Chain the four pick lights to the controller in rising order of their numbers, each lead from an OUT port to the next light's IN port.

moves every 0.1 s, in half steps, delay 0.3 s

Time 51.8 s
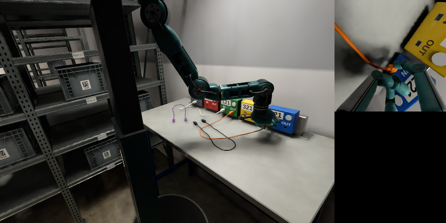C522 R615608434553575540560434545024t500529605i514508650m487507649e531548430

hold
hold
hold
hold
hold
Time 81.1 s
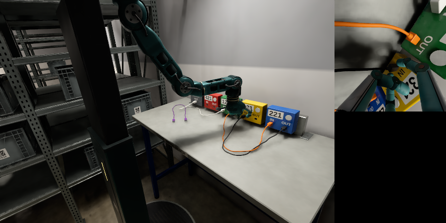C522 R597607465555575536563434542037t500530606i522513653m478513652e512546437

R403492544500568500500
R402504559500580500500
R403512566499586502500
R406512565501586503500
R406512565502586501500
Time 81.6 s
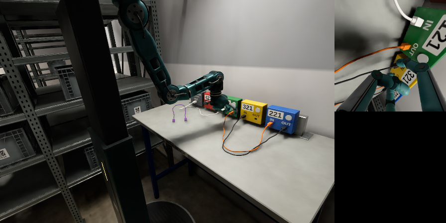C522 R575602470565575508575434510037t500530606i522513653m478513653e492555439

R407510564502586501500
R407510564502586501500
R409510564502586501500
R409512564502588501500
R409510563504588502500
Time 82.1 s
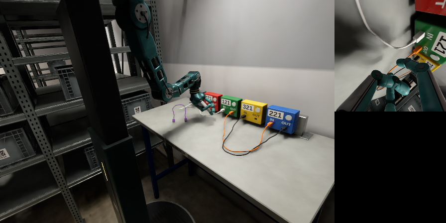C522 R550604485552576461561435455037t500529606i522513653m478513653e488553450

R410510561504586502500
R415510556502580501500
R432508544502564501500
R453504533502546501500
R476502517502524501500
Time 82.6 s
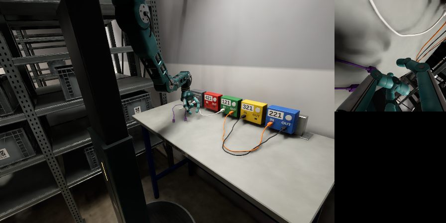C522 R526607501511576436513435425037t500529606i522513653m478513653e490546466

R491500505502510501500
hold
hold
hold
hold
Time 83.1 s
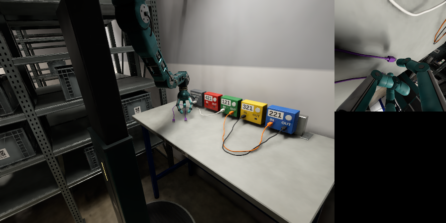C522 R519608505497577436496436423037t500530606i522513653m478513653e491544470

R500514487500502500500
R499526475500504500500
R496534471500504500500
R497532479
R498530486
R499526493
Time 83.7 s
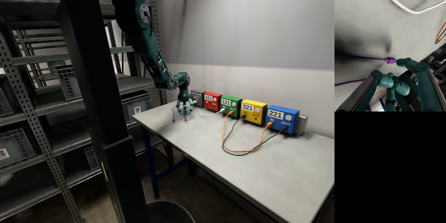C522 R518611503496577436495436423037t500529606i522513653m478513653e490545468

R501516498
hold
hold
hold
Ri492495500m509495500
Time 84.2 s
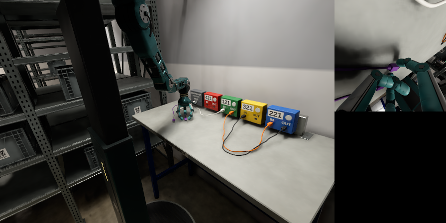C522 R518618499495577436495436423037t500529606i522513653m478513653e490547466

Ri486492494m514492494
Ri485491492m516491492
Ri485491491m515491491
R500500500500502500500i485492491m515491491
hold
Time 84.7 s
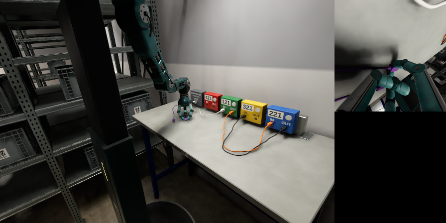C522 R518618499495577436495436423025t500529606i514508650m486508650e490547466

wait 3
Rt500500499
hold
hold
R502470501500494500500
R505442503500486500500
R515440510500462500500
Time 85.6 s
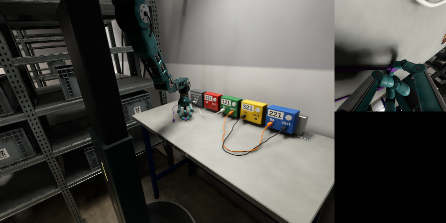C522 R518618499495577436494436423024t500529605i514508650m487508650e490547466

R523456511500436500500
R531474515498422499500
R532488516498418499500
R534494517500416500500
R535494515499416502500
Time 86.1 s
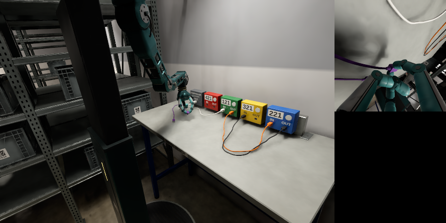C522 R523606502521577440525436427024t500529605i514508650m487508650e487548464

R536494513497416501500
R536494513500416500500
R537496511500416500500
R539496512500416500500
R540494513500416500500
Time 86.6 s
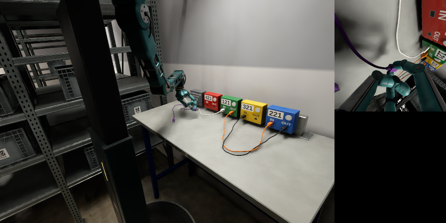C522 R534604506556577470568436464024t500529605i514508650m487508650e484551458

R539494515500416500500
R539494512500416500500
R537494511498422499500
R529496510498438499500
R521498508500456500500
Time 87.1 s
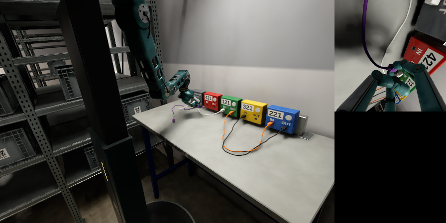C522 R544603511561577517574436520024t500529605i514508650m487508650e485554451

R511498505501476498500
hold
hold
R500500500
hold
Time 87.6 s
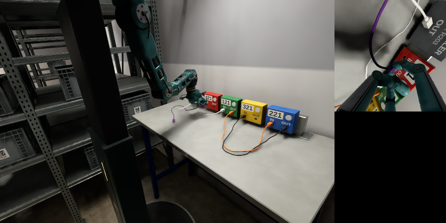C522 R548602513553577537563436544024t500529605i514508650m487508650e487554449

hold
hold
R502510514500498500500
R504520529
R507524535500496500500
R509520531
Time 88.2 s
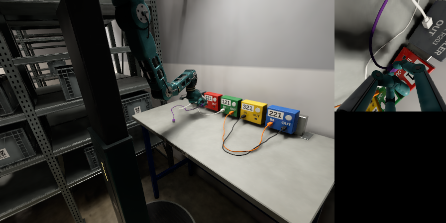C522 R548602513553577536563436544024t500529605i514508650m487508650e488553450

R510514525
R512508517502498501500
R514502513
R515500510
R516500512
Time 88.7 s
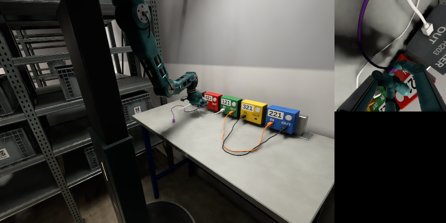C522 R551607521552577537562436545024t500529605i514508650m487508650e491551456

R515500510
hold
hold
R505500504
hold
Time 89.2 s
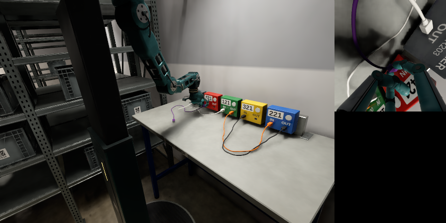C522 R554608524552577538562436546023t500529605i514508649m487508650e494549458

R506500505
R514500511
R523500516
R526498519
R530498521501500498500t500500501i489494494m511494494
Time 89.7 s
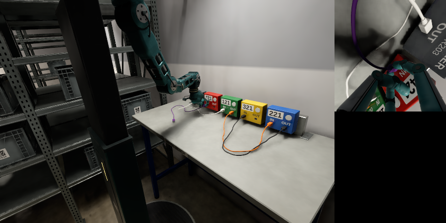C522 R554608524552577538562436546024t500529605i514508649m487508650e495548459

R526500519
Rt500500498
R516498512
R508498506
R500498500m509495496
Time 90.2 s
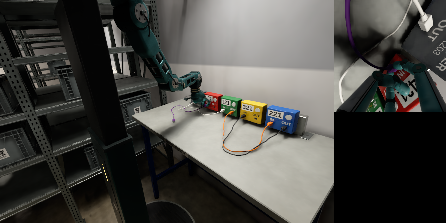C522 R556608525551577538562437546023t500529606i514508649m487507649e497546461

R495498497
R495498497
Rt500500502
R497498496t500500503
hold
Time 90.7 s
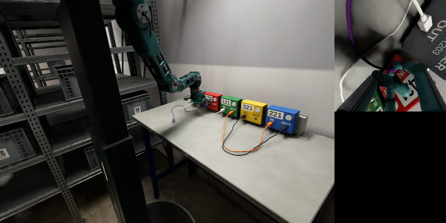C522 R556608525552576538561436545024t500529604i514508649m487508650e495548460

Ri505503499m494504499
Rt500500498i507504499m493504499
Ri507504498m493504498
Ri509505500m491505500
Ri505503502m495503502
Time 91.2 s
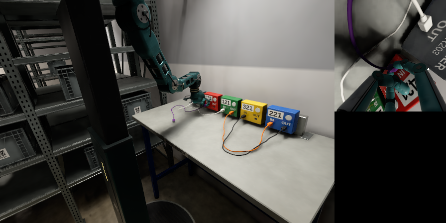C522 R556608525552576538561436546029t500529606i517510649m483510649e495548459

Ri501501503m499501503
Rt500500501i498499503m502499503
Ri498499502m502499502
Rt500500502
hold
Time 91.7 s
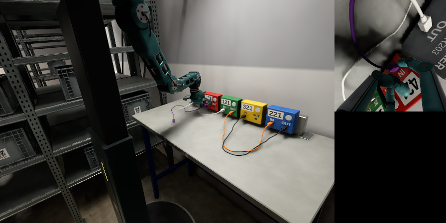C522 R555608525552576538561436546039t500529605i524514651m477513651e495548459

hold
R485486490
R468470480500504500500
R447466472500520500500
R435472473500540500500
R433488478500560500500
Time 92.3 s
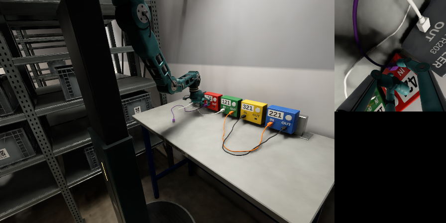C522 R552605523552577538562436545038t500530607i523513652m478513652e492550457

R436502485500572500500
R440510491500578500500
R443512490500578500500
R441510489500578500500
R440508486499580502500
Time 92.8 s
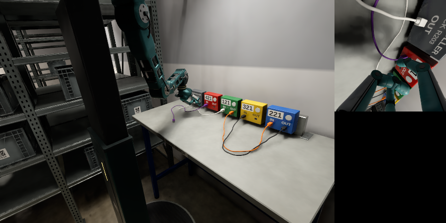C522 R536602516564576506576435508038t500530607i523513652m478513652e483553455

R442508487502580501500
R444510488502580501500
R444510488502580501500
R444508488502578501500
R444510486500578500500
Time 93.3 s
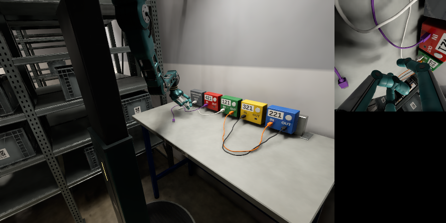C522 R521605512553576463563435456038t500530607i523513652m478513652e481550463

R443510484499578502500
R445508484502576501500
R449508486502572501500
R461508488500558500500
R473504491500540500500
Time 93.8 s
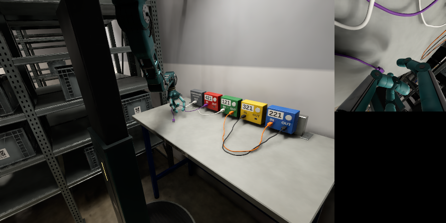C522 R505607508517577438520436426038t500529607i523513652m478513652e481548467

R487502496500520500500
R494500499500508500500
R500500500
hold
hold
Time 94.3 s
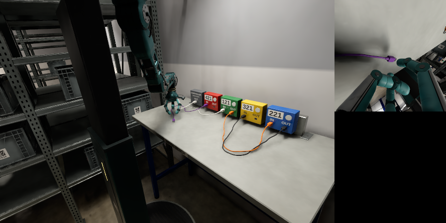C522 R498608506497577436496436423038t500530607i523513652m478513652e481548466

hold
R500512487
R499526475500502500500
R498534472
R499532479
R500530487
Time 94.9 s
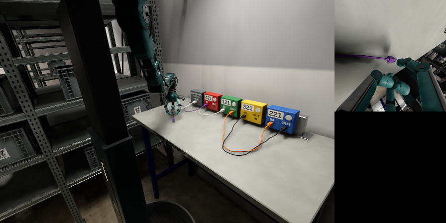C522 R498611503496577436495436423038t500530607i523513652m478513652e480549464

R499526493
R499516497
hold
hold
hold
